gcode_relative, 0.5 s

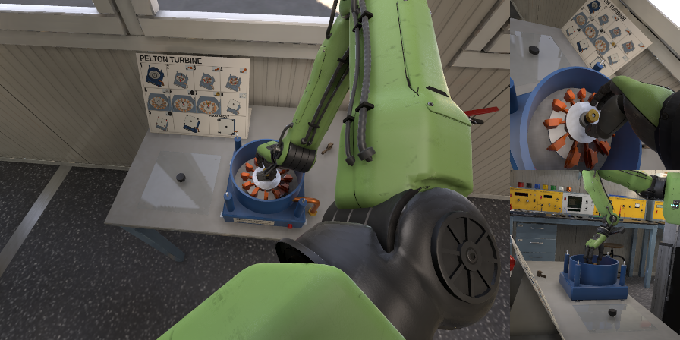R 374 -293 135, -3 -1 -100, 97 -24 -2, 40, tips 14 19 124, 24 74 126, 6 74 125, -10 42 60. Base. Head -37 57. Camera 106 -42 707, 43 -33 -84, -61 -80 0

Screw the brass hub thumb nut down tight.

G91 G1 X-0.4 Y0.1 Z1.9 A0.4 B2.5 C7.8 S40.3
M100 (ring) 0.0 -1.4 3.9
